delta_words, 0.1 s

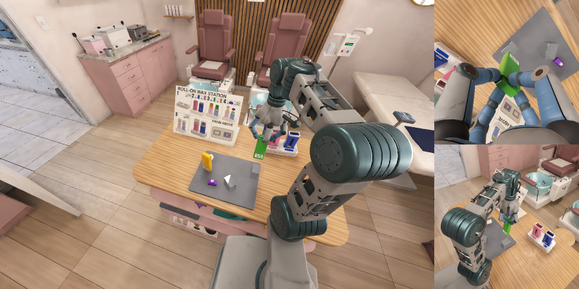R 196 440 446, 0 100 -1, -96 0 26, 39, tips 0 -27 158, 18 0 155, 0 31 158, -16 0 154. Base. Camera 1567, 0 74 67, 100 0 0

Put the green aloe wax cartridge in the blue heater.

R right 49 up 15 away 31 tipaway 0 close 15t500534480i466500474m501451467r531500478 B500500500
